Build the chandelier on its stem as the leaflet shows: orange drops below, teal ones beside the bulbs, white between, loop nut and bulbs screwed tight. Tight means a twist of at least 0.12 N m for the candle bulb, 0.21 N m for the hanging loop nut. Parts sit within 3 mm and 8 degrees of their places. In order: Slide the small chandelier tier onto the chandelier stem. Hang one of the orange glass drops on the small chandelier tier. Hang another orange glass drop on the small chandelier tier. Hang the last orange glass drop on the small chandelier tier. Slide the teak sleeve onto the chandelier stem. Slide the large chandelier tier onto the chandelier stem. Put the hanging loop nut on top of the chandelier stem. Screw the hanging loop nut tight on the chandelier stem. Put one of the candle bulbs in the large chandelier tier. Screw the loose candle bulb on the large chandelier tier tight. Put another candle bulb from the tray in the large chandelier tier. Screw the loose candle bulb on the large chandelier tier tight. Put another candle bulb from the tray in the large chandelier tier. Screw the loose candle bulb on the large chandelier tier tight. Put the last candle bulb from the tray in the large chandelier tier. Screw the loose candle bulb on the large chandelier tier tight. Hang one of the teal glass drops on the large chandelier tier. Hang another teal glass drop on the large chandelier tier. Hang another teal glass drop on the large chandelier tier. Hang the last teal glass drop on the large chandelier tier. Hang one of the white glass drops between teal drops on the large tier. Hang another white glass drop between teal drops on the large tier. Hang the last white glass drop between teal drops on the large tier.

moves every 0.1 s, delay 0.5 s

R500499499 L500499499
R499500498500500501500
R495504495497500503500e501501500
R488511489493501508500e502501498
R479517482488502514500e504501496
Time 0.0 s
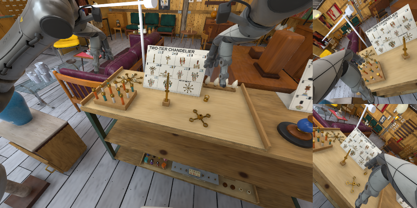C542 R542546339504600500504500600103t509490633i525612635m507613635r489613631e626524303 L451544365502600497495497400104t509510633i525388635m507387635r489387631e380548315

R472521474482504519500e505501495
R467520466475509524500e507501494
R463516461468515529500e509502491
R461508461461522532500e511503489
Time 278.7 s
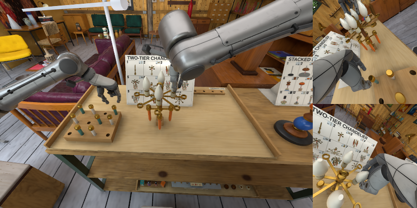C542 R516568355503600498549500587019t516533633i527574636m507563633r489547560e593492311 L446595364497600498402497479021t514475635i516422636m507453580r489456571e365564297

Rt501527490
Rt501527490
Rt501527490m500496499
Rt501527490
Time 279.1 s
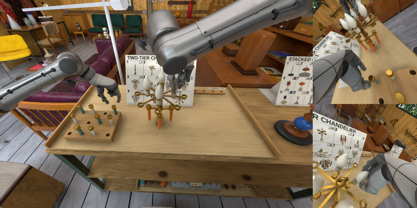C542 R516568357503600497574500567019t516533633i527574636m507563633r489547560e583488311 L446594364497600498402497479021t514475635i516422636m507453580r489456571e366564297

Rt501527490
Rt501527489
Rt501527490
R501500500500504500500t501527490
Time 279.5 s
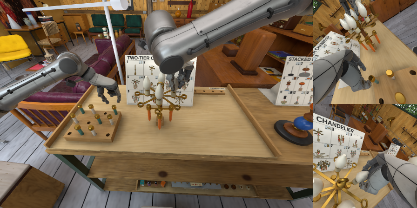C542 R516568357503600497575500567019t516533633i527574636m507563633r489547560e583488311 L446594364497600498402497479021t514475635i516422636m507453580r489456571e366564297

R501500500500512500500t500526490i497479493
R501500500500519500500t500526490
R501500500500522500500t500527490
R501499501501520500500t500527490
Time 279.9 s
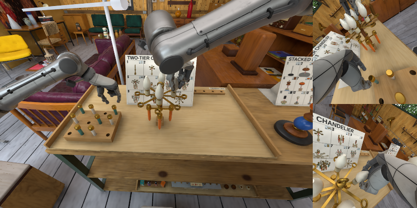C542 R516568357503600498575500567019t516533633i527574636m507563633r489547560e583488311 L446594365497600498402497479021t514475635i516422636m507453580r489456571e366564297

Rt500527490
R502500501500504499500t500527490m500497499
Rt500527490
Rt501527489m500498499
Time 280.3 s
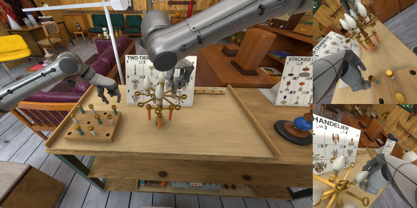C542 R517568357502600497584500555019t516533633i528574636m507563633r489547560e579487312 L446594365497600498402497479021t514475635i516422636m507453580r489456571e366564297

Rt501527490i495480493
R502499501501501500500t501527490
Rt501527490
Rt501527489
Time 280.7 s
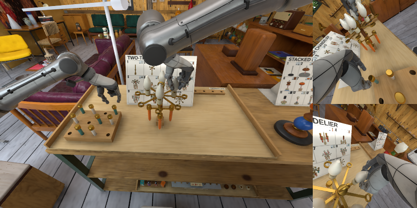C542 R517568358502600496592500539018t516533633i528573636m507562633r489547560e575487313 L446594365497600498402497479021t514475635i516422636m507453580r489456571e366564297

R501499499500500500500t501527489
Rt500527489
Rt500527490
Rt500527490
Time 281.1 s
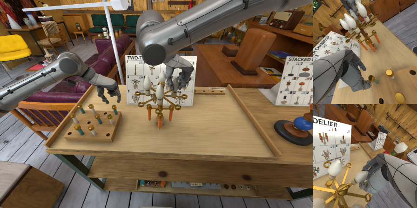C542 R518568358502600496592500539019t516533633i526573636m507562633r489547560e575487313 L446594365497600498402497479021t514475635i516422636m507453580r489456571e366564297

R501499499500500500500t500527490
Rt500527490
Rt500526490
Rt500526490
R501499499500500500500t500526490
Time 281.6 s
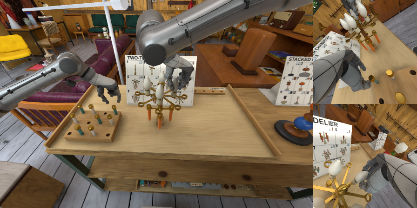C542 R517568358502600496592500540018t516533633i526574636m507562633r489547560e575487313 L446594364497600498402497479021t514475635i516422636m507453580r489456571e366564297

Rt500526490
Rt500526490
Rt500526490i497479493m500498500
Rt500524491i497481494m500499500
R501499500501499500500t500511497i498491498
R502500502501498500500t500499500i499500500m500500499
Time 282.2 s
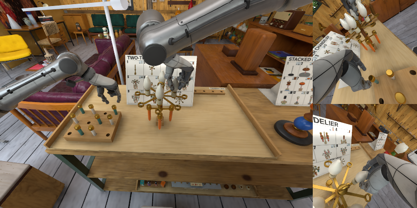C542 R517568357502600496591500541018t516533633i526574636m507562633r489547560e576487313 L446594364497600498402497479021t514475635i516422636m507453580r489456571e366564297

R502500502501498500500i500501500m500501500
hold
Rt500501500i500501500m500502501
Rt500500499i500502500m500503500
Rt499496500i500505500m500509501r500499502
Rt499492500i500508500m500517501r500498505
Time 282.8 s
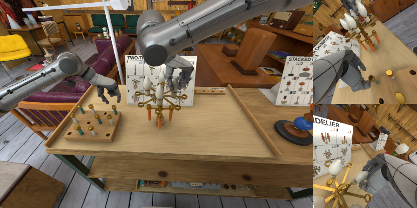C542 R517568358502600496590500543020t516532633i526574636m507562633r489547560e576487313 L446594364497600498402497479021t514475635i516422636m507453580r489456571e366564297

Rt498489500i500508499m500517501r500499506
Rt499492500i499504499m500509501r500499506
Rt500497501i499500500r500499505
Ri500498501r500498504
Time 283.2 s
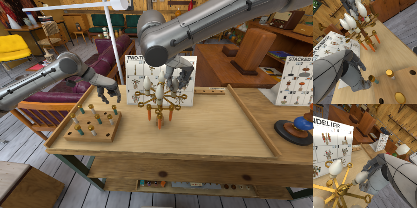C542 R517568358502600497590500543028t515528633i526577636m507567633r489547560e576487313 L446594364497600498402497479021t514475635i516422636m507453580r489456571e366564297

Ri500498500r500499503
Rt500501500 L501502499
L501511498
L500518497t500497500i500505500
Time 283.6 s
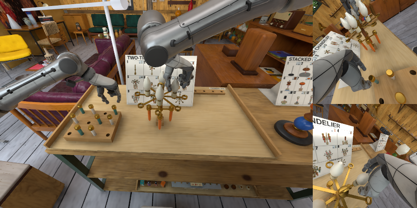C542 R517568358502600497590500543049t513518634i526584635m507582635r489545567e576487312 L446594364497600498402497479021t514475635i516422636m507453580r489456571e366564297

L500519497t501493500i500508500
L500514498t502491500i501511500
L500507499t502489500
Lt501495500i501508500
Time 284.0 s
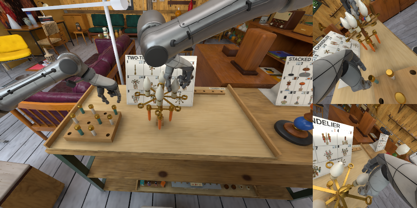C542 R517568358502600497590500543046t513519634i525582635m507582635r489544571e576487313 L446595364498600498402497479021t514475635i516422636m507453580r489456571e366564297

Lt500497499i501506498
Lt500493497i501512496m500500498r500500498
Lt501485495i502515494m500500496r500500497
Lt501484495r500500497
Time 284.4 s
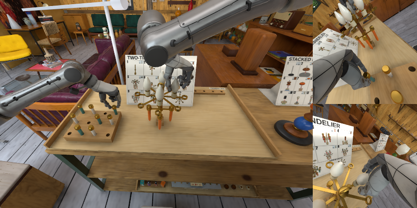C542 R517568358502600497590500543046t513519634i525582635m507582635r489544571e576487313 L446603364498600498402497479009t516467635i517431636m507453580r489456571e365568295

R501494498 L501493499t502483495i503514495m500500497r500500497
R502479498e498488491 L501477500t501484495m500500497r500500497
R502464498500499500500e496476481 L502461501t501485496m500500497r500500497
R502453498500496500500e499475478 L505450501t501485496i501515495m500500497r500499497
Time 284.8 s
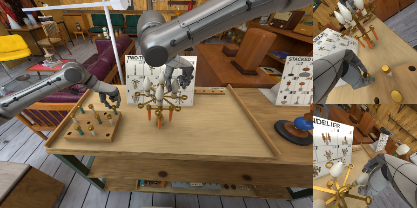C542 R517568358502600497590500543046t513519634i525582635m507582635r489544571e576487312 L445603364497600498402497479008t515468635i517434635m507453578r489456569e365568295

R507454499500492500500 L511446502t501485496m500500497r500499497
R525467499500489500500 L521449505t502485495m500500497r500499497
R542483500500487500500 L531455508t502485496m500500497
R552497500500487500500 L540461510t502485496m500500497r500499498
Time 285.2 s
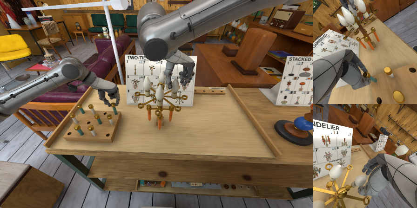C542 R518560358502600497590500544046t513519634i525582635m507582635r489544571e576481308 L446595364498600498402497479007t516467634i518434636m507453574r489456565e365564296

R554505500500487500500 L544465510t501485496m500499498
R553508499500488500500e553517480 L544466510t502484496m500499498r500498499
R552508498501489500500e551518476 L544466509t502484495
R551508498501489500500e550525476 L544466509t502485496
